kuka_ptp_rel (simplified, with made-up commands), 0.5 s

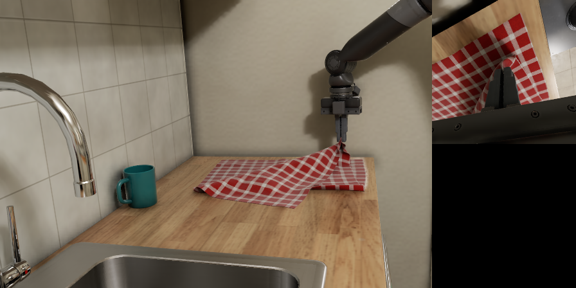R joints -4 16 -28 108 10 58 71, 523 -166 84, 1 1 -100, -99 16 0, 3. Camera 463 1170 369, 32 -92 -21, -95 -31 -7

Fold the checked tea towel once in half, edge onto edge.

PTP_REL {A1 -0.26, A2 -1.18, A3 -0.14, A4 3.19, A5 -1.21, A6 -2.22, A7 -0.67}
GRIP(5.1)
